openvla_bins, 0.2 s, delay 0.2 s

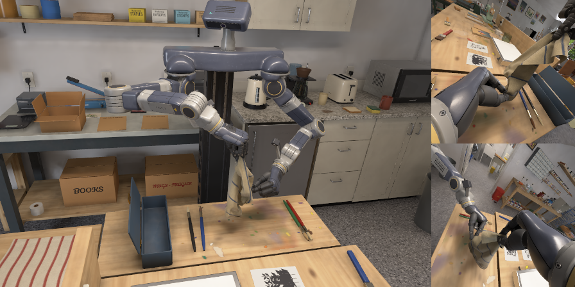R 80 49 1015, 16 87 47, 98 -7 -21, 0, tips 15 42 125, 16 56 127, 7 45 63, -10 43 56, -22 42 51. L 132 177 1127, -88 47 3, -20 -44 88, 0, tips 14 -39 125, 17 -52 126, 6 -45 63, -10 -43 56, -22 -42 51. Base. Camera 777, 5 -90 -44

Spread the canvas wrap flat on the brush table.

125 128 128 128 128 128 1 128 128 128 128 128 128 128 128 128 128 128 128 128 128 128 144 116 123 131 136 111 0 128 128 128 128 128 128 128 128 128 128 128 128 128 128 128 128 128 128
